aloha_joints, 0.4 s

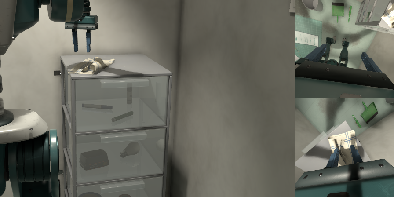R joints 95 52 -103 85 -88 81 -125, 521 -324 304, 1 -2 -100, 39 92 -1, 36. L joints 117 5 -93 96 -64 87 -90, 347 -65 467, 0 0 -100, 0 -100 0, 110. Torso joints 435. Camera -919 -105 564, 91 -30 -29, -31 -95 4
[2.034, 0.084, -1.621, 1.679, -1.113, 1.514, -1.571, 1.00, 1.653, 0.906, -1.798, 1.477, -1.528, 1.413, -2.177, 0.33, 0.435]

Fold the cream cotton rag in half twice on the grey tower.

[2.034, 0.085, -1.621, 1.679, -1.113, 1.514, -1.571, 1.00, 1.650, 0.920, -1.792, 1.488, -1.510, 1.413, -2.167, 0.33, 0.435]
